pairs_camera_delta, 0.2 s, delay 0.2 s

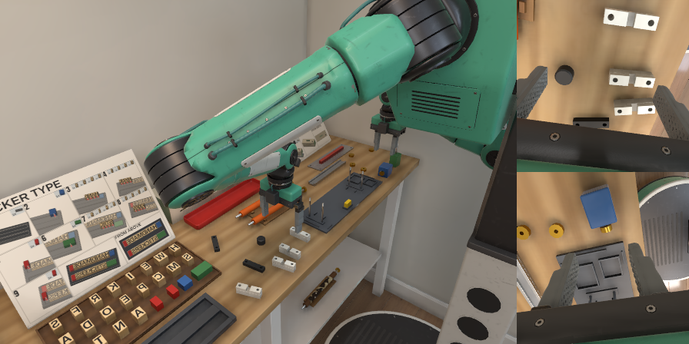R 464 -84 1274, 4 87 49, 70 33 -64, 52. L 65 135 984, 5 87 50, 74 30 -60, 110. Base. Camera 694, -5 -87 -49

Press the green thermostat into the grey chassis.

R: position x=+68 y=-38 z=+62 rotation rx=+0.1 ry=+1.2 rz=+0.6 | L: position x=+0 y=+0 z=+0 | base forward=+0 left=+0 turn_left=+0.0
